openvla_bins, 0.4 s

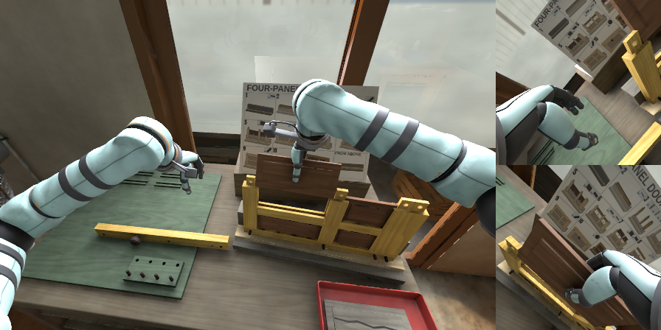R 115 27 516, -7 92 38, 24 -35 90, 9, tips 14 27 104, 21 48 106, 6 48 105. L -139 44 552, 2 78 63, -23 61 -76, 44, tips 13 -11 105, 20 -68 105, 5 -68 106. Base. Head 14 36. Camera 1459, -1 -78 -63

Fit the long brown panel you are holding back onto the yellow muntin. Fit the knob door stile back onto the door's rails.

128 129 132 128 128 128 0 128 128 128 128 128 128 128 128 128 128 128 128 128 128 128 141 128 128 128 128 128 128 128 128 128 128 128 128 128 128
